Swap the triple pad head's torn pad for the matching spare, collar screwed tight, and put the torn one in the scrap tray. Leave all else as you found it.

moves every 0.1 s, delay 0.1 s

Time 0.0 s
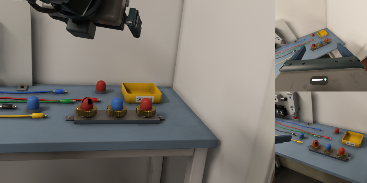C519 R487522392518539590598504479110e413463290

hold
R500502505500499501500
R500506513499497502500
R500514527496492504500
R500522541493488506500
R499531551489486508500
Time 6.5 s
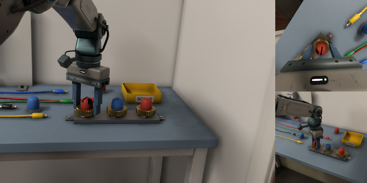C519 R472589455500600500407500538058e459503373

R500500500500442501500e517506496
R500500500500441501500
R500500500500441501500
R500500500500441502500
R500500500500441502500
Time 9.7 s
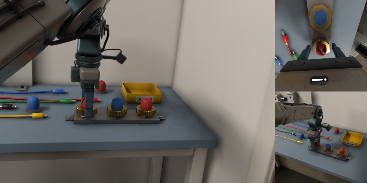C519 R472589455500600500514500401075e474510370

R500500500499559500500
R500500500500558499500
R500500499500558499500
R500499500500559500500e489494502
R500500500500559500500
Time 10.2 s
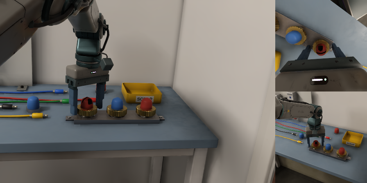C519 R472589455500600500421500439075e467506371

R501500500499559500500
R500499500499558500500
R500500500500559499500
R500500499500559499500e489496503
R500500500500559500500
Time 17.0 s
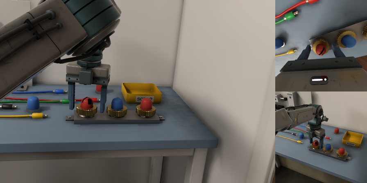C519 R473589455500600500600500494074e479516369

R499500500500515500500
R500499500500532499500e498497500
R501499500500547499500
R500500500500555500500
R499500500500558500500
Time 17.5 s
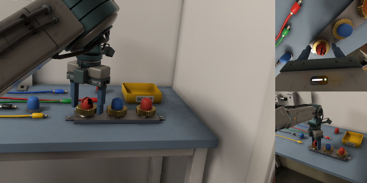C519 R473589455500600500584500445074e478514369

R500500499500559499500
R500499499500559499500
R500500500500559500500
R500500500499559500500
R501500500499559500500e490495503
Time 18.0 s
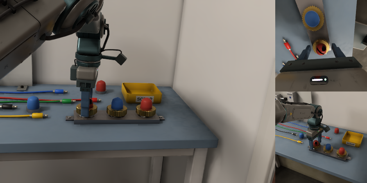C519 R472589455500600500493500400074e472509370

R500499500500558499500
R500500500500558499500
R499500500500559500500
R500500500500559500500
R501500500499559500500e489496503
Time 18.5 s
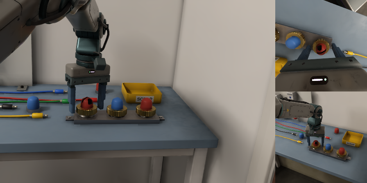C519 R472589455500600500410500457074e466505371

R500499500499559500500
R500500500499559499500
R500500500500558499500
R499500500500558499500
R500500499500559500500
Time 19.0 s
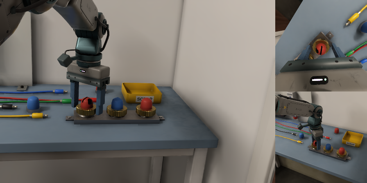C519 R472589455500600500418500558074e459503373

R500500500500559500500e490498503
R501500500500559500500
R501500500500558499500
R500500500500558499500
R499500500500559500500
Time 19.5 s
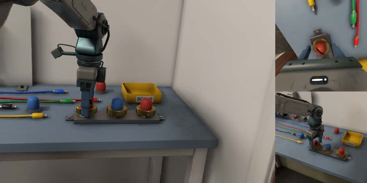C519 R472589455500600500510500599074e452501375

R500499500500559500500
R500499500500559500500
R500500500499558499500
R500500499499558499500e489501504
R500500500500554499500
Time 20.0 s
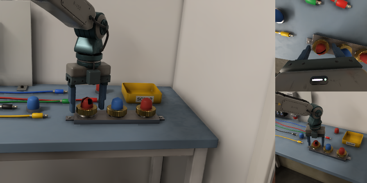C519 R472589455500600500592500540074e444501377

R501500500500547500500
R500500500500532500500
R500500500500518500460
R500500500500507499460
R500500500500502499460
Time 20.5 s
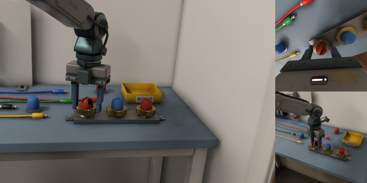C519 R472589455500600500598500480057e440502379

R501500500500500500490
R501500500500500500490
R501500500500500500490
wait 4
R500500500500493500500
R500500500500483500500
R500500500500467500500
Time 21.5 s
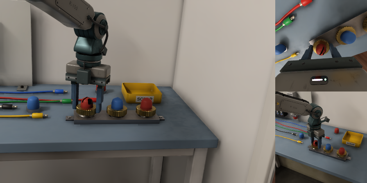C519 R472589455500600500598500482057e441502379

R500500500500453500500
R501500500500444500500
R501500500500441501500
R501500500500440501500
R501500500500440501500
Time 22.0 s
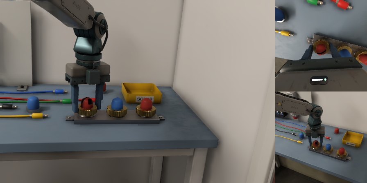C519 R472589455500600500580500560057e445501377

R501500500500440501500e518501494
R501500500500441501500
R501500500500441501500
R501500500500440501500
R501500500500440501500
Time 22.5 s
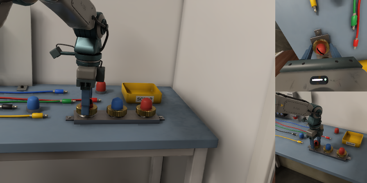C519 R472589455500600500485500599057e453501375

R501500500500440501500
R501500500500440500500
R501500501500440500500
R501500501501441501500
R501500501501441501500e517505496
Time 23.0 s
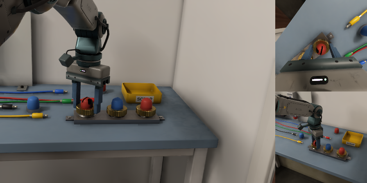C519 R472589455500600499406500533057e460503373

R500500501501440501500
R500500501500440501500
R500500501500440501500
R500500500500440501500
R500500500500440501500
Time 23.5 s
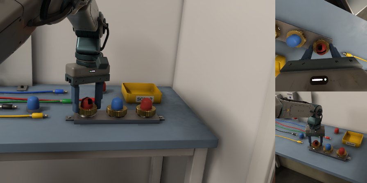C519 R472589455501600500426500433057e467506371

R500500500500440501500e516510497
R500500500500440501500
R500500500500441502500
R500500500500441501500
R500500500500440501500
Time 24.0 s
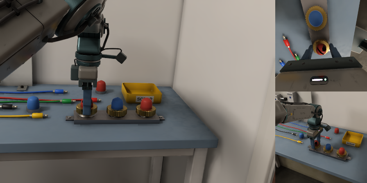C519 R472588455500600500524500403057e474510370

R500500500500440500500
R500500500500442500500
R500498500500449500500e509510498
R500496500500458501500
R500495500500474501500
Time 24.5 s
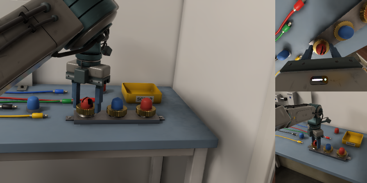C519 R472588455500600500595500470057e479514369

R500495500500488500500
R499497500500496500500
R499498500
hold
hold
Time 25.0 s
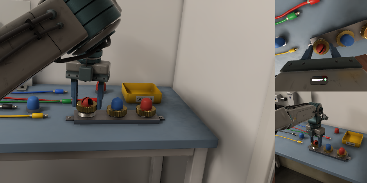C519 R472587455500600500600500495057e480515369

R500496500
R500492500
R500482500
R500475500
R498472498500502500500
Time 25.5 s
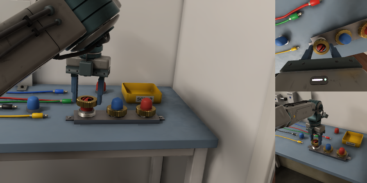C519 R472582455500600500600500494057e479514368

R494476495500505500500
R485483487500513500500
R476492477500522500500
R469498470500528500500
R467501469499529500500e494473479
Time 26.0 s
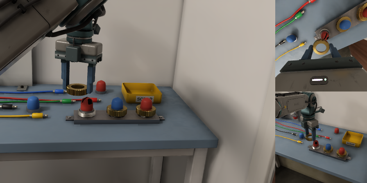C519 R465573449500600501596500471057e477505363

R473509476499523500500
R482519484499516500500
R491528492500508500500
R496532497500503500500
R499532499
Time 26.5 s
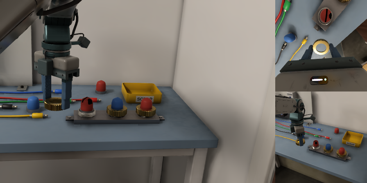C519 R455582439500600500583500444057e475497358

R500529500
R500522500
R500515500
R500509499
R500504500500500500517
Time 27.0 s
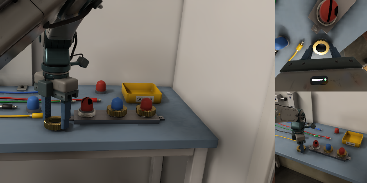C519 R455594439500600500583500444057e476502361

R500501500
hold
hold
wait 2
R500494500
R500486500
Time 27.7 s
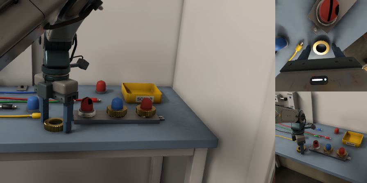C519 R455595439500600500583500444074e476502362

R501471500
R501460501501500499500
R505459502504499495500e493481487
R508468504507497491495
R514482507512496486500
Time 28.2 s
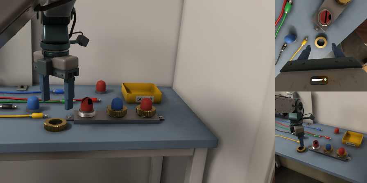C519 R456578440505600504583498444074e474495357

R517491510517495483491
R518496511522493483500
R519498511524492484496
R518498511526492486500
R516497512527492489500
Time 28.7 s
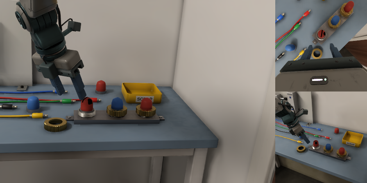C519 R465575445529587539587492452061e466483348

R512497509524492493500
R508498506519493497500e502496492
R505499505513495499500
R503499503508497500497
R500498502
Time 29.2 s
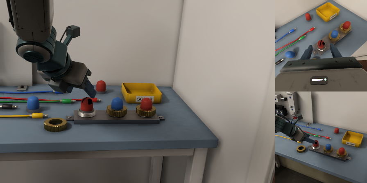C519 R470574449530566569592500461060e463478342

hold
hold
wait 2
R501504502
R503509505
R505516511
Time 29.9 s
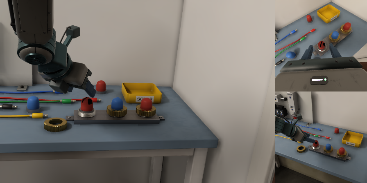C519 R470574449529565570592500461058e464479342

R507521515
R507523516
R506519513
R503512508
R502506504
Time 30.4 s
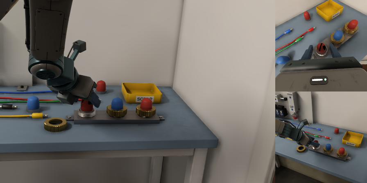C519 R473583456529565570592500461058e471488351

hold
hold
R500499500500500499460
R500499500500500499460
R500500500500500500460
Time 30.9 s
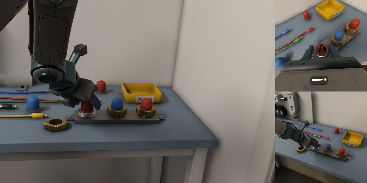C519 R473585457529565570592500461040e471489352

R500500500
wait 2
R500495500
R500488500
R500476501
R502468503500501500500
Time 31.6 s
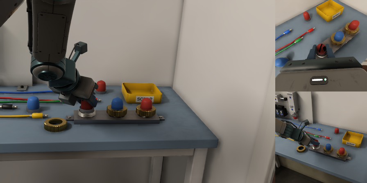C519 R473583457529565570592500461031e470488351

R509470511
R516478521500502500500e495501504
R527490533500503500500
R533497541500504500500
R537500546501505500500
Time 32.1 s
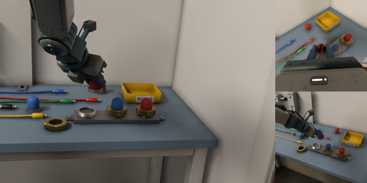C519 R479571466531565569591500459031e465486351

R538501548501505500500e517539532
R538505549501505499500e518547534
R538509548500505499500
R533511542500504499500
R528510534501503500500
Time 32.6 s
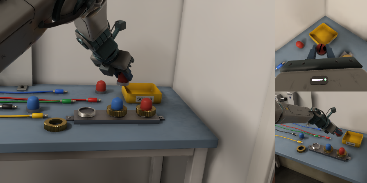C519 R498572490537565566587500451031e473507368

R519506522501503500500
R510504512
R503501504
hold
hold
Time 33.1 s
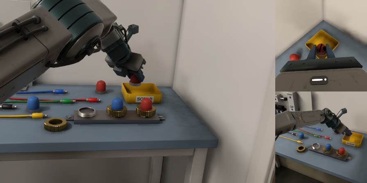C519 R507576501540565565585500448031e473522377

hold
R503501505
R507504510
R511513516
R513520518
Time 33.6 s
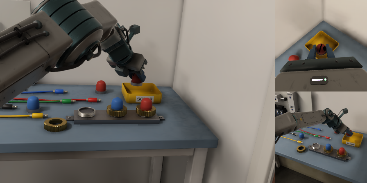C519 R508576503540565565585500448031e472525379

R510525514
R505524506
R502518501501500499500
R500513500
R499508500
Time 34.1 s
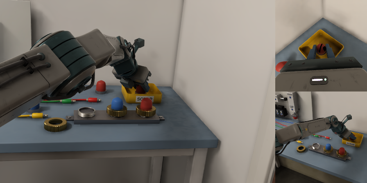C519 R512587508540565565585500448031e469540385

R499504500500500500513
R500503500
hold
hold
hold
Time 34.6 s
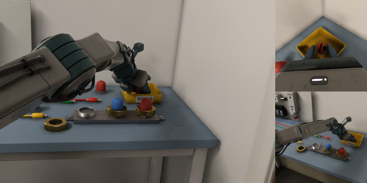C519 R512590508540564565585500448044e469541385

hold
R499496498
R498489496
R496476493
R493467490500500500503
R485462490e504466487
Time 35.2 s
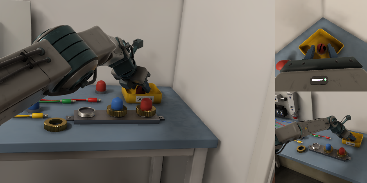C519 R511585507540564565585500448044e470535383

R476464492499499501505e500469488
R464475498498497501500
R453487503498496501507
R444504508498496501500
R444514509498496501504
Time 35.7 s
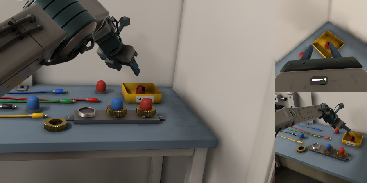C519 R497571504537566566587500451059e468521379

R452519508498497501500
R463517507499497501500
R476513504
R488507502
R496502501
